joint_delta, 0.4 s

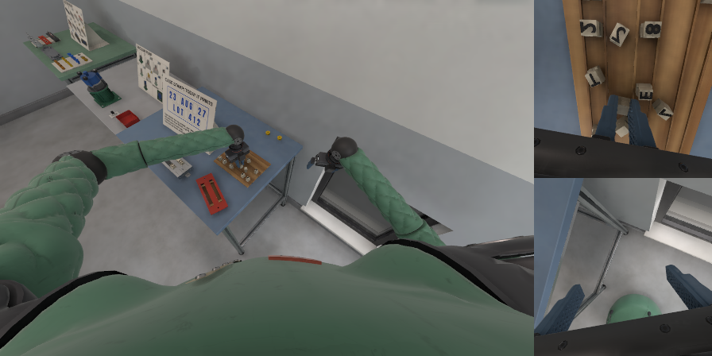R joints 0 39 -14 126 34 -92 44, 583 -311 107, 28 8 -96, -18 -97 -14, 110. L joints 59 34 -88 99 62 -79 -80, 699 77 36, 0 1 -100, 54 -84 -1, 15. Torso joints 915. Base. Camera 131 -9 799, 52 -5 -85, -10 -99 0

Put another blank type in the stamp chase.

R501500500502501498501500 L529533509532532485496494 T498 B500500500
